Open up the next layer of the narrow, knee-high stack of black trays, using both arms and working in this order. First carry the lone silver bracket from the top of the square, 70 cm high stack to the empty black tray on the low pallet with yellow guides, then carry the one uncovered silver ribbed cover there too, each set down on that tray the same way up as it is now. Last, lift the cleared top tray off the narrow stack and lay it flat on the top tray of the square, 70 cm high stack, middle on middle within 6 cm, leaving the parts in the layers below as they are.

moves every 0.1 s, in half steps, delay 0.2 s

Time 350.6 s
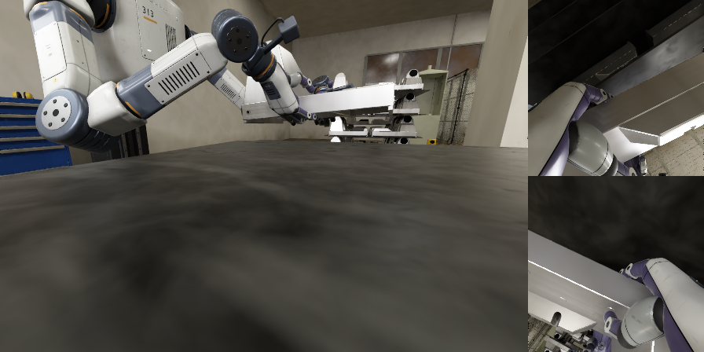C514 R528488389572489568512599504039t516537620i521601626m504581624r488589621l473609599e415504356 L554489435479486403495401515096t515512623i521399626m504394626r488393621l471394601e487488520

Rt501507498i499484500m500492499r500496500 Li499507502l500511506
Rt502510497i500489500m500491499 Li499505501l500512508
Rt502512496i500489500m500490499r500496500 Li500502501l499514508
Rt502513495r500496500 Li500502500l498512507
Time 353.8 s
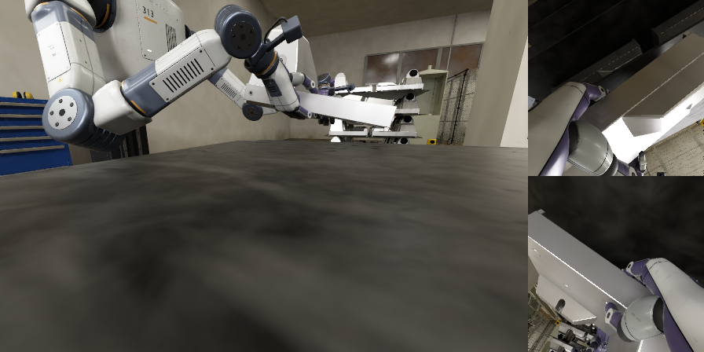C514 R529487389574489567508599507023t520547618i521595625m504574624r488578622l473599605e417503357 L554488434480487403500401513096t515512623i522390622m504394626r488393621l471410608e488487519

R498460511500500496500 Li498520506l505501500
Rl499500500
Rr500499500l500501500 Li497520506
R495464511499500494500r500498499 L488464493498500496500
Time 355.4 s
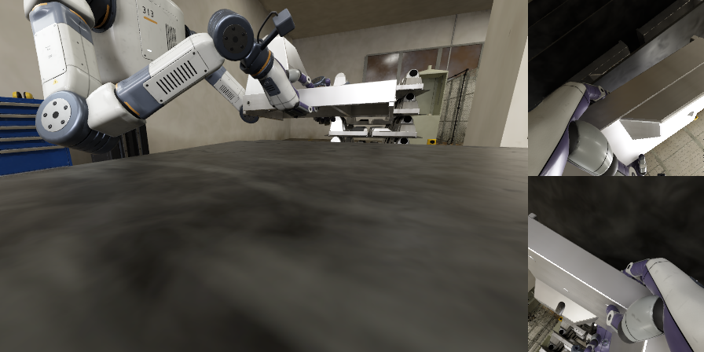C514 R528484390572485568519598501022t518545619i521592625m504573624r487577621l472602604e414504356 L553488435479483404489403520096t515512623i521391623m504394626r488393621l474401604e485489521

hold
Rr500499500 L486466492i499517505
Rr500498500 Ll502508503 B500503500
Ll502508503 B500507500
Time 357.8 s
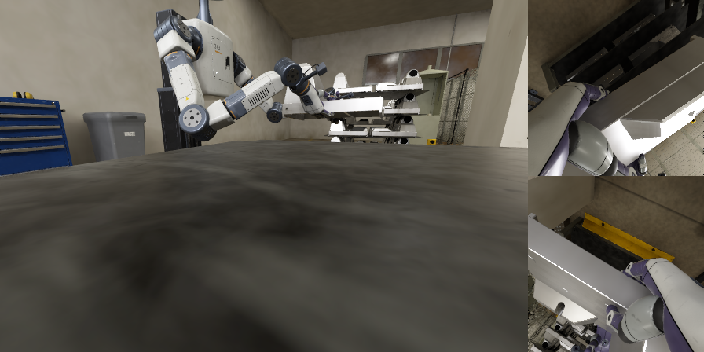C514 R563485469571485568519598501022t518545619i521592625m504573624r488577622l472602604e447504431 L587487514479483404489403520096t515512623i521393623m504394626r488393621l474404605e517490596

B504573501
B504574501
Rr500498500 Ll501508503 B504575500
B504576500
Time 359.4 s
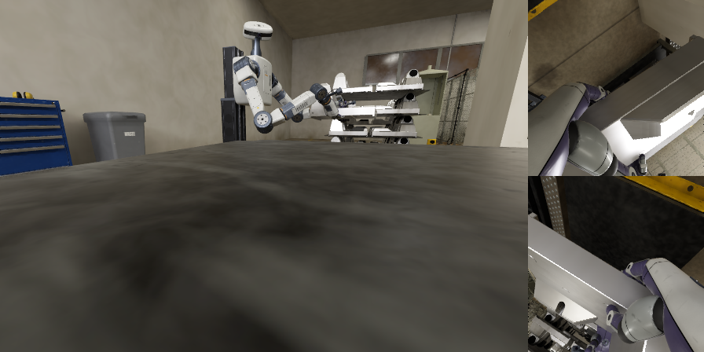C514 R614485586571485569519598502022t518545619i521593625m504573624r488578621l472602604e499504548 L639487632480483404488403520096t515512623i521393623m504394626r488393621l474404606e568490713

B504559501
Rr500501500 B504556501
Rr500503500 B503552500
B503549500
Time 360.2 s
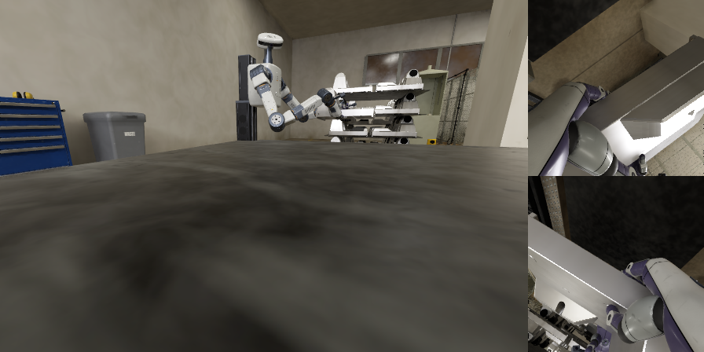C514 R634485630571485569519598502022t518545619i521593625m504573624r488578621l472602604e519504593 L658488675480483404488403520096t515512623i521393623m504394626r488393621l474404606e588490758

Rr500503500 B502531500
Li500516504 B502526500
Rr500498500 B501521500
Rr500495499 Ll501507503
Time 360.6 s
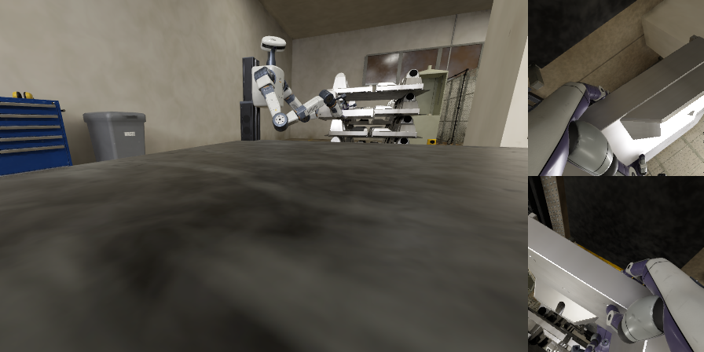C514 R640484643571485569519598502022t518545619i521592625m504573624r488578622l472602604e526504607 L664487689480483403488403520096t515512623i521393623m504394626r488393621l474404605e594490772

Rr500496499
Rr500501500 Ll501508503
Rr500503501
Li499514504l501509503
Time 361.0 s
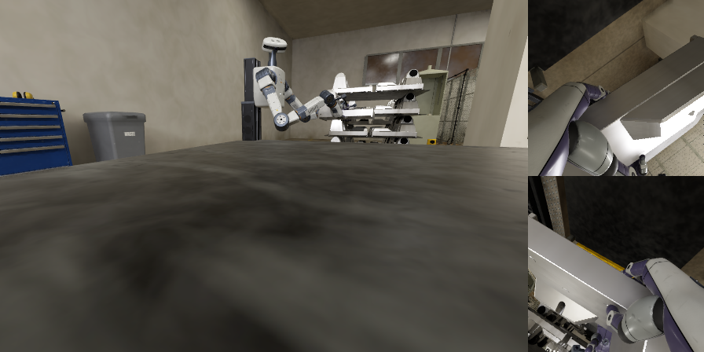C514 R641484647571485569519598502022t518545619i521592625m504573624r488576621l472602604e528504612 L665488693480483404488403520096t515512623i522394624m504394626r488393621l474403605e596490777

Rr500499500
Rr500497499
Li499516504
Rr500500501 Li499517505
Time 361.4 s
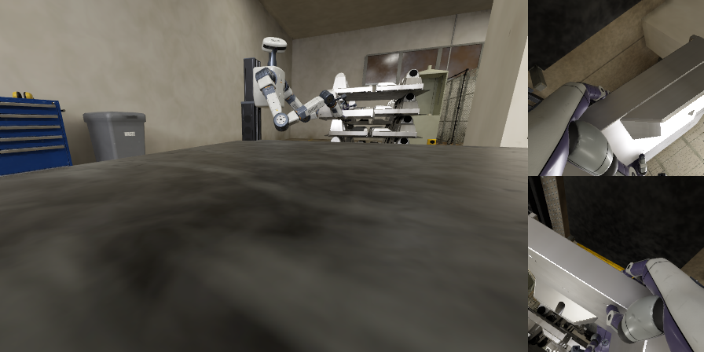C514 R641485647571485569519598502022t518545619i521592625m504573624r488578622l472602604e528504611 L665488692480483404488403520096t515512623i521393623m504394626r488393621l474404606e596490777

Rr500502501
hold
Li499518505
Rr500498499
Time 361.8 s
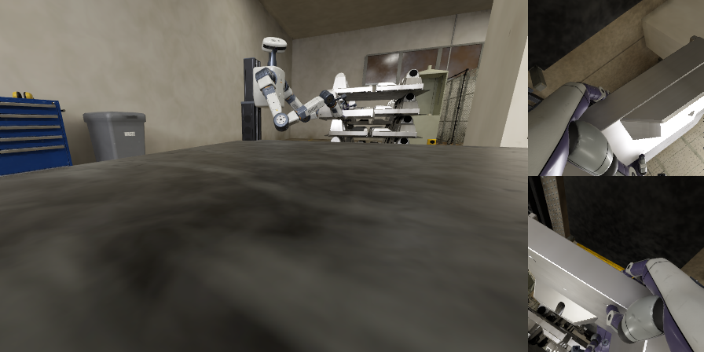C514 R641485647571485569519598502022t518545619i521592625m504573624r488578622l472602604e528504612 L665487692480483403488403520096t515512623i521391623m504394626r488393621l474405606e596490777

hold
Li499516504
R496470510 L489468491
R496478510r500501500e515504502 L489474491e508504495
R496488510e515516502 L489486491i499515504e508514495
R496500510e516528501 L489498491i499516504e509526496
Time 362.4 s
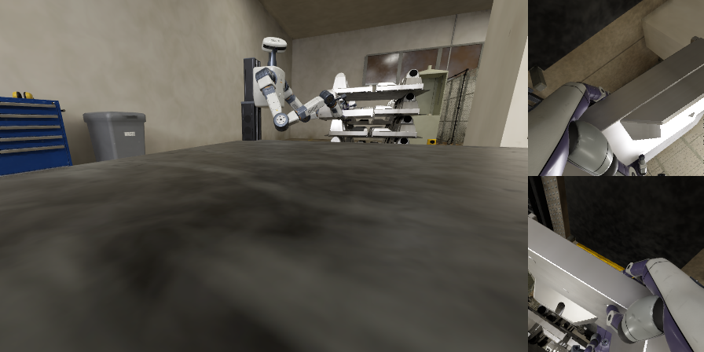C514 R641485647571485569519598502022t517545619i521592625m504573624r488577621l472602604e528504612 L665488692480483403488403520096t515512623i521394624m504394626r488393621l474405606e596490777

R498510511r500498500e514536499 L489508491e508534498
R498518511e512540500 L489516491i499516504e507540497
R496524510e510542504 L489522491e505542496
R496518510r500501500e511540502 L489518491i499515504e506540494
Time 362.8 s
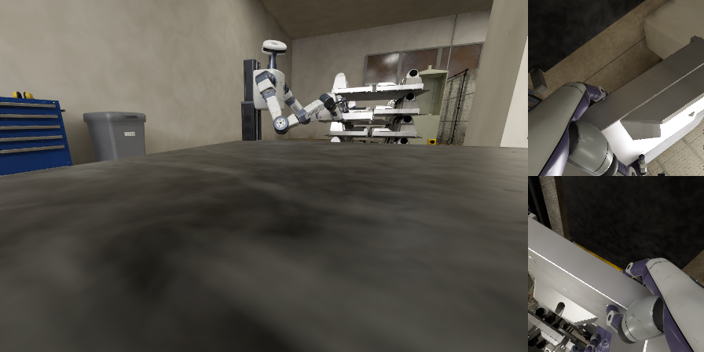C514 R641491647571485569519598502022t518545619i521592625m504573624r488577621l472602604e528510612 L665494692480483403488403520096t515512623i521394624m504394626r488393621l474405606e596496777

R496512510e513538501 L489512491e508538495
R498508511e514536499 L489506491i500515504l502508503e509536496
R498506511r500499500e514536499 L489504491e509534496
R498508511r500498500e514536499 L489508491e509534496
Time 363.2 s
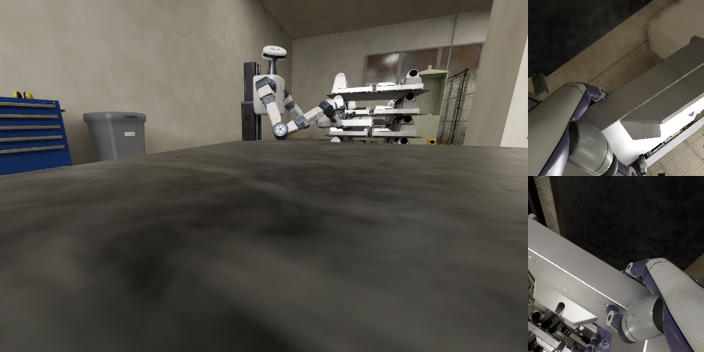C514 R641501647571485569519598502022t518545619i521592625m504573624r488577621l472602604e527520612 L665504692480483403488403520096t515512623i521393624m504394626r488393621l473405606e595505776

R498506511e514536499 L490506489e509534496
R498506511r500500501e514536499 L490506489e509534496
R498506511r500502500e516536501 L490502489l502508502e509534496
R498508511r500502500e513538501 L489506491l501507502e509534496
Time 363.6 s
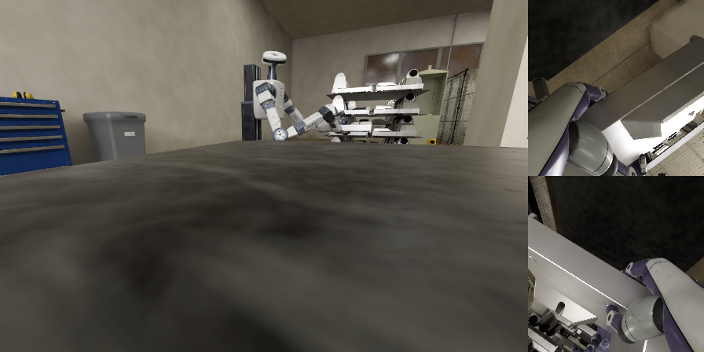C514 R641510647571485569519598502022t518545619i521592625m504573624r488576621l472602604e527528612 L665513692480483404488403520096t515512623i521393624m504394626r488393621l474404606e595514777

R498508511r500500499e513538501 L491506492e509534496
R498508511r500497500e514538499 L492508490e509536496
R499508509r500496500e514538499 L492508490e509536496
R499508509r500498500e514538499 L490506489e509536496
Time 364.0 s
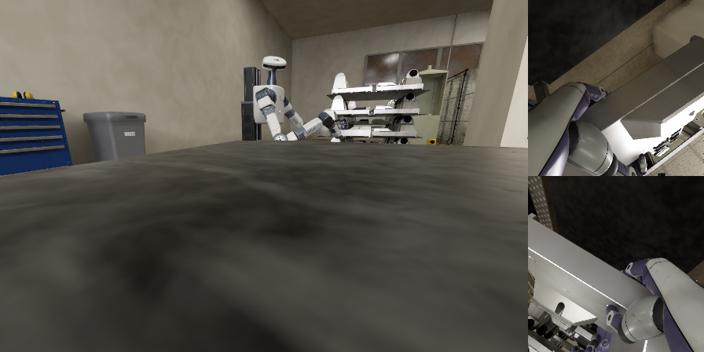C514 R641518647571485569519598502022t518545619i521592625m504573624r488578621l472602604e527537612 L665521692480483403488403520096t515512623i521393624m504394626r488393621l474405606e595522777

R499508509r500502500e514538499 L489506491i499516504e509536496
R498510511e514538499 L491508492e509536496
R498510511e514538499 L492510490l501507503e509536496
R499510509r500497500e514538499 L492510490i499516504e509536496
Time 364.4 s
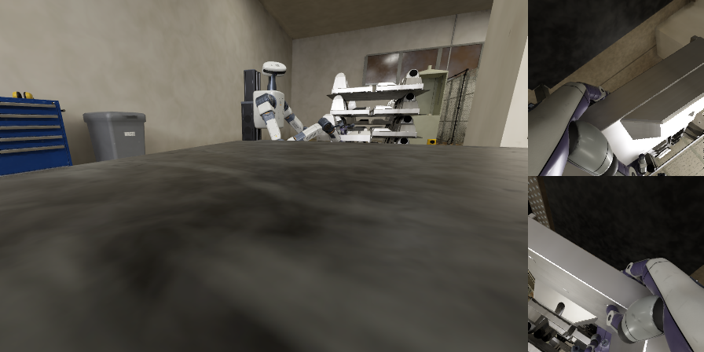C514 R641527647571485569519598502022t518545619i521592625m504573624r488577621l472602604e527546612 L665530692480483403488403520096t515512623i521394624m504394626r488393621l474405606e595531777

R499506509r500496500e517538499 L492504490e509536496
R499496509r500497500e520534498 L492494490e511532497
R499482509r500502500e516524501 L492482490e511518497
Re513508501
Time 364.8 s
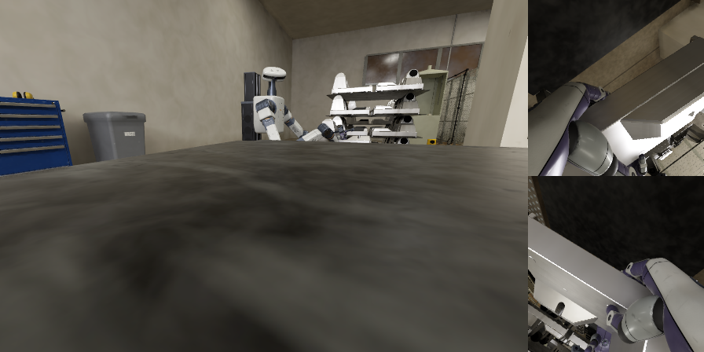C514 R641536647571485569519598502022t518545619i521592625m504573624r488576621l472602604e527555612 L665539692480483404488403520096t515512623i521395624m504394626r488393621l473404606e595540777

Ll502508502
Rr500498500
Rr500496500 Ll502507502
R501470510r500497500
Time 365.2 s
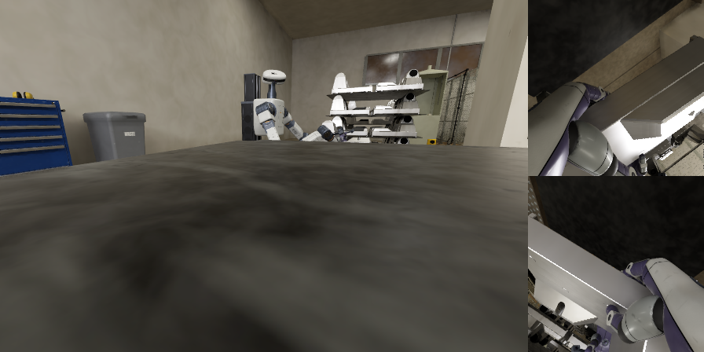C514 R641538647571485569519598502022t518545619i521592625m504573624r488578621l472602604e528558612 L665541692480483404488403520096t515512623i521395624m504394626r488393621l474405606e596543777

Rr500501500
R499470509r500503500 L492470490
R498478511e514506497 L492476490e509504496
R499490509r500498500e514518497 L492488490e509516496
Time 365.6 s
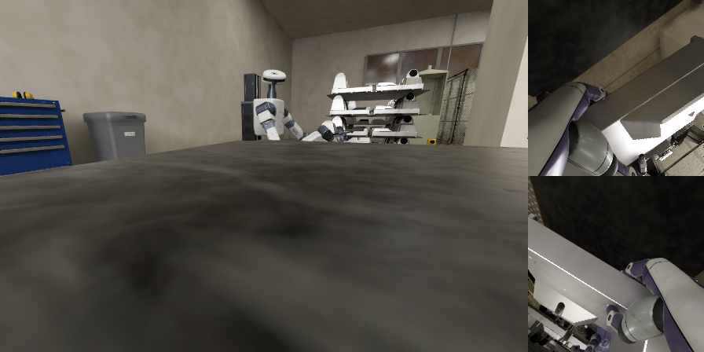C514 R641538647571485569519598502022t517545619i521592625m504573624r488576621l472602604e528558612 L665541692480483403488403520096t515512623i521394624m504394626r488393621l474405606e596543777

R499502509r500496500e514530499 L492500490e509528496
R501510510e513536501 L492510490e508534495
R499518509r500501500e511540502 L492518490l501507503e507538497
R499522509r500503500e511542502 L492520490e507540497
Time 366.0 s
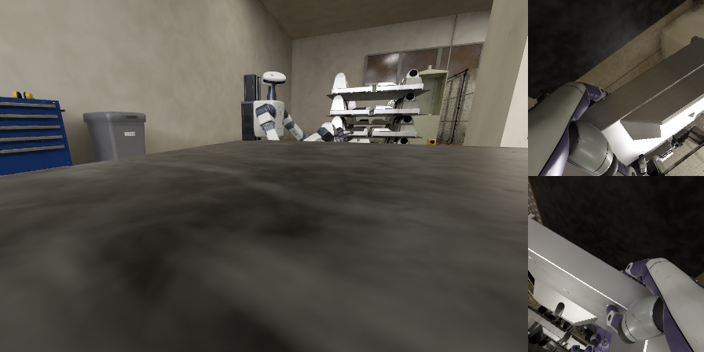C514 R641542647571485569519598502022t517545619i521592625m504573624r488577621l472602604e528562612 L665545692480483403488403520096t515512623i521394624m504394626r488393621l474405606e596547777

R499522509e511542502 L492518490l501508503e507540497
R501514510r500498500e513538501 L492512490e508538495
R501506510r500495500e516536501 L492506490e509536496
R501508510e516538501 L492506490i500516504e509536496
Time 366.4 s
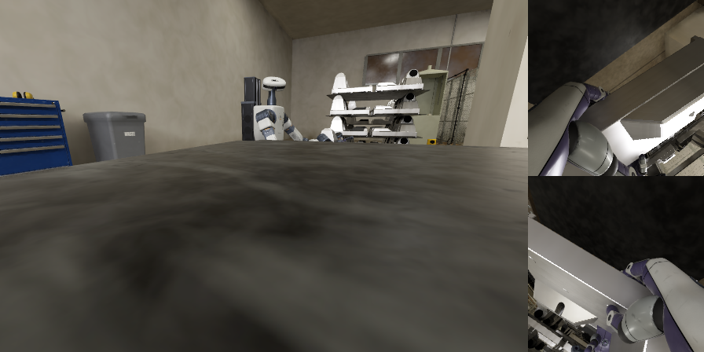C514 R641553647571485569519598502022t518545619i521592625m504573624r488578621l472602604e527572612 L665556692480483404488403520096t515512623i521395624m504394626r488393621l474403606e595557777

R501510510r500501500e514538499 L495508490e509536496
R501510510r500503500e514538499 L495510490l501507502e509536496
R501508510e514538499 L493508489e509536496
R501508510r500499500e514538499 L492506490l501507502e509536496
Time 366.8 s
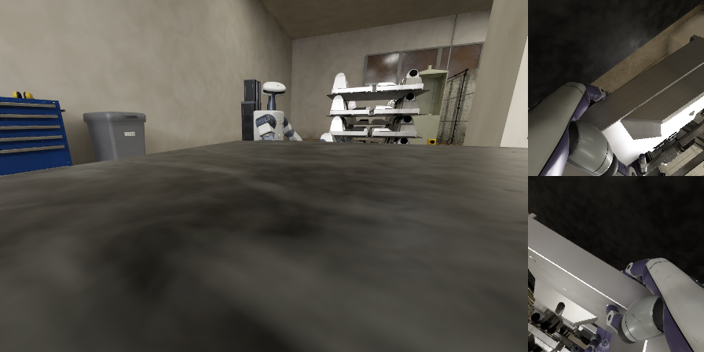C514 R641562647571485569519598502022t518545619i521592625m504573624r488576621l472602604e527580612 L664564692480483404488403520096t515512623i521395624m504394626r488393621l474405606e595565777

R501510510r500496500e513538501 L492508490e508536495
R502510508e513538501 L495508490e508536495
R502508508r500501500e514536499 L495508490e509536496
R502508508r500503500e514538499 L493506489i499516504e509536496
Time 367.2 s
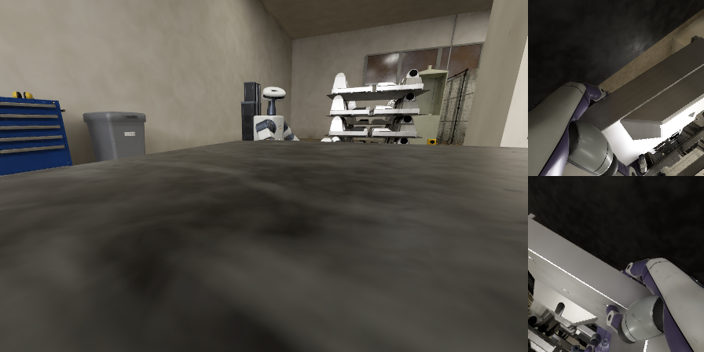C514 R640570647570485569519598502022t517545619i521592625m504573624r488577621l472602604e527589612 L664573692480483403488403520096t515512623i521395624m504394626r488393621l474405606e595574777

R502510508e514538499 L492508490e508536498
R502508508r500498500e514538499 L494508491l501507503e508536498
R501508510r500495500e514538499 L495508490e509536496
R501510510e514538499 L495508490l501508503e509536496
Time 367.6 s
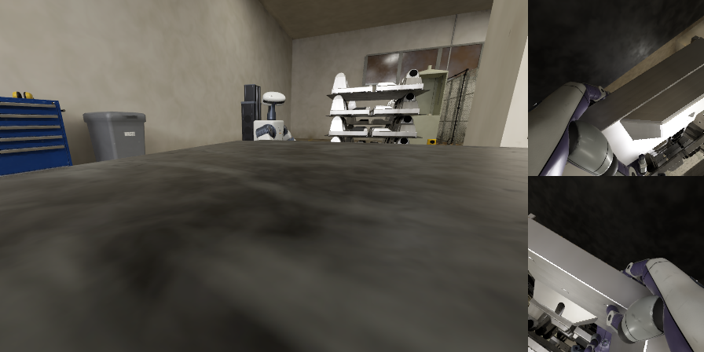C514 R640579647570485569519598502022t517545619i521592625m504573624r488579621l472602604e527598612 L664582692480483403488403520096t515512623i521394624m504394626r488393621l474405606e595583777

R502510508r500501500e514538499 L495508490l502509503e509536496
R502504508r500503500e519536500 L495502490e509534496
R502492508e522532499 L495492490e511530497
R502480508r500499500e514520499 L495478490e511514497
